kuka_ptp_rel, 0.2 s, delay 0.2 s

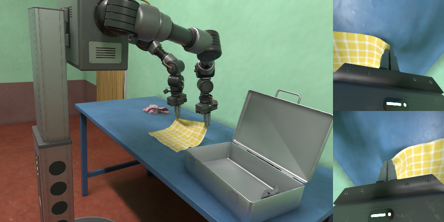R joints 81 3 -122 60 -57 -4 60, 622 -124 107, 17 -8 -98, -98 -4 -17, 2. L joints 80 5 -124 67 -50 -5 68, 599 111 88, 18 0 -98, 98 3 18, 2. Torso joints 879. Base. Camera -268 -1038 541, 54 79 -29, 84 -54 8

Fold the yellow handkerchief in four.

R: PTP_REL {A1 0.27, A2 1.39, A3 0.61, A4 4.05, A5 -0.52, A6 -2.11, A7 1.99}
R: GRIP(0.0)
L: PTP_REL {A1 0.22, A2 0.73, A3 0.43, A4 3.07, A5 -0.72, A6 -1.92, A7 1.61}
L: GRIP(5.1)
